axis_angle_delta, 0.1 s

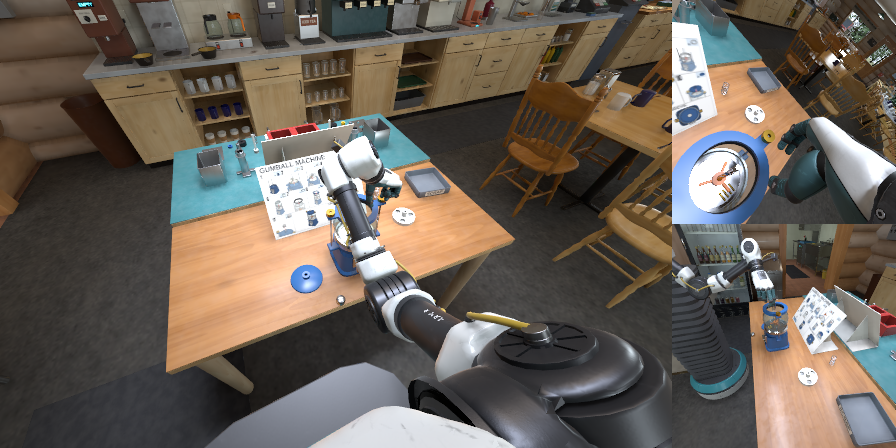R 516 -383 325, 0 1 -100, 24 -97 -1, 40, tips 15 19 124, 24 74 125, 6 74 125, -10 41 66, -21 39 59. Base. Head -25 48. Camera 63 -37 839, 61 -28 -74, -42 -91 0

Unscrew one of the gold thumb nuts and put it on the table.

position: 1.5 -2.6 0.1; rotation: -0.04 -0.01 -1.00 15.0; gripper: 3.9; thumb: 0.0 0.0 0.0; index: 0.0 0.0 0.0; middle: 0.0 -0.1 0.0; ring: 0.0 0.0 -0.1; little: 0.0 0.0 0.0
base: 0.0 0.0 0.0
head: 0.1 0.1
